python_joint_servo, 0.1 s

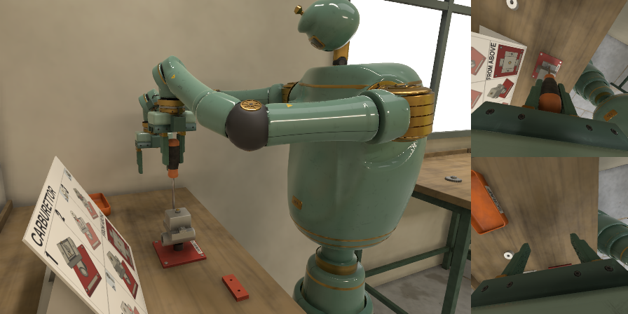R joints 88 43 -83 86 121 -111 -22, 533 -262 157, 0 0 -100, -98 -18 0, 80. L joints 88 -1 -67 72 130 -141 -127, 491 -35 242, 1 0 -100, -94 -34 -1, 29. Torso joints 369. Base. Camera 549 777 444, -26 -94 -23, -97 26 3
right.servo_j([1.539, 0.756, -1.450, 1.507, 2.103, -1.946, -0.376])
right.gripper.move(0.080)
left.servo_j([1.543, -0.014, -1.170, 1.262, 2.265, -2.459, -2.209])
left.gripper.move(0.029)
torso.move(0.369)
base.move(0.000, 0.000, 0.000)

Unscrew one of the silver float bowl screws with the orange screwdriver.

left.servo_j([1.522, -0.017, -1.163, 1.264, 2.247, -2.461, -2.250])
left.gripper.move(0.000)
